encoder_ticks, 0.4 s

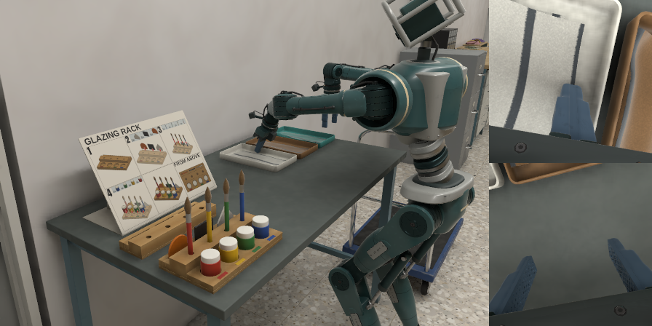R joints 83 27 -78 106 86 -101 -112, 413 -66 160, 0 0 -100, 18 -98 0, 80. L joints 80 14 -99 59 65 -63 -115, 654 110 27, 41 8 -91, 19 -98 0, 0. Torso joints 371. Base. Camera -578 1359 614, 68 -65 -35, -69 -72 -1
2990,2352,1166,3255,3030,903,773,80,2963,2208,918,2715,2783,1331,740,0,371,0,0,2048

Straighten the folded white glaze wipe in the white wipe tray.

2990,2352,1166,3255,3030,903,773,80,2958,2207,917,2711,2780,1335,741,0,371,0,0,2048
